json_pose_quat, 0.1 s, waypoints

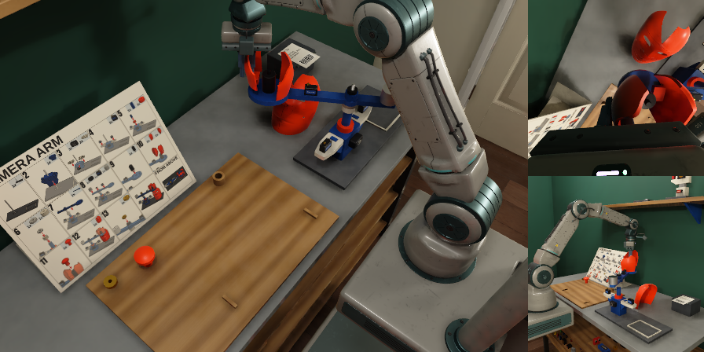R 631 -40 263, 2 2 -100, -77 -63 -3, 11. Base. Camera 50 613 946, 39 -49 -78, -78 -63 0
{"arm": {"position": [0.631, -0.040, 0.263], "rotation": [0.014, -0.903, 0.429, -0.005], "gripper": 0.011}, "base": [0.000, 0.000, 0.000]}

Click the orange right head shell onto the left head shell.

{"arm": {"position": [0.631, -0.040, 0.258], "gripper": 0.000}}
